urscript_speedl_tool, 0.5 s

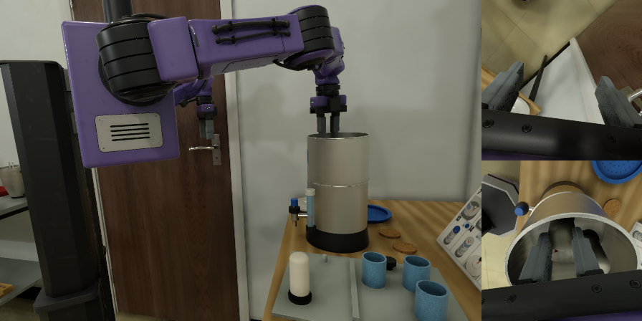R 262 90 838, 1 100 1, 99 -1 16, 29. L -142 86 1111, 0 100 0, -37 0 93, 94. Base. Camera 398, -1 17 98, 100 6 0

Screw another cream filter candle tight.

speedl(in_tool([-0.001, -0.002, 0.000, 0.00, 0.01, 2.10]), a=5) # right
rq_move(177) # right
speedl(in_tool([0.000, 0.000, 0.000, 0.00, 0.00, 0.00]), a=5) # left
rq_move(0) # left
set_base([0.000, 0.000, 0.000])
